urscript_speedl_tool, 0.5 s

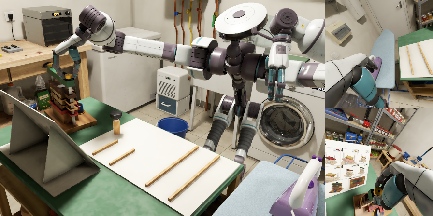R -383 415 1152, 1 100 -1, -100 1 1, 22, tips 21 36 153, 34 79 155, 9 79 154. L 411 399 995, 0 100 0, 18 0 98, 119, tips 21 14 152, 30 -130 154, 6 -130 154. Camera 684, 1 44 90, 100 -3 0

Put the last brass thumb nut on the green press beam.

speedl(in_tool([0.000, 0.002, 0.002, -0.01, 0.00, -1.67]), a=5) # right
rq_move(189) # right
set_thumb([0.000, -0.014, 0.002]) # right
set_index([0.000, 0.014, 0.002]) # right
set_middle([0.000, 0.014, 0.002]) # right
speedl(in_tool([-0.001, 0.000, 0.000, 0.00, 0.00, 0.00]), a=5) # left
rq_move(0) # left
set_thumb([0.000, 0.000, 0.000]) # left
set_index([0.000, 0.000, 0.000]) # left
set_middle([0.000, 0.000, 0.000]) # left
